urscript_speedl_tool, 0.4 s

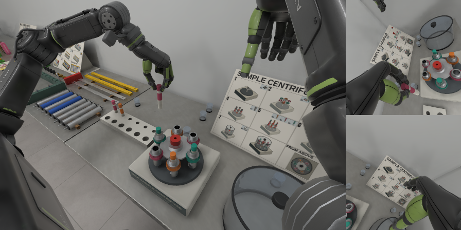R 168 128 328, 0 100 0, 67 0 74, 96, tips 15 -12 123, 21 106 124, 4 106 125, -13 107 122, -28 104 102. L -51 260 476, 0 100 1, -100 0 9, 9, tips 15 -33 124, 23 -56 125, 7 -58 125, -10 -43 56, -22 -42 51. Base. Camera 550, -2 62 78, 100 3 0

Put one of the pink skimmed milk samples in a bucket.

speedl(in_tool([-0.002, 0.000, 0.000, 0.00, 0.00, 0.00]), a=5) # right
rq_move(0) # right
set_thumb([0.000, 0.000, 0.000]) # right
set_index([0.000, 0.000, 0.000]) # right
set_middle([0.000, 0.000, 0.000]) # right
set_ring([0.000, 0.000, 0.000]) # right
set_little([0.000, 0.000, 0.000]) # right
speedl(in_tool([0.127, -0.174, 0.003, 0.00, 0.00, 0.00]), a=5) # left
rq_move(255) # left
set_thumb([0.000, 0.000, 0.000]) # left
set_index([0.000, 0.000, 0.000]) # left
set_middle([0.000, 0.000, 0.000]) # left
set_ring([0.000, 0.000, 0.000]) # left
set_little([0.000, 0.000, 0.000]) # left
set_base([0.000, 0.000, 0.000])
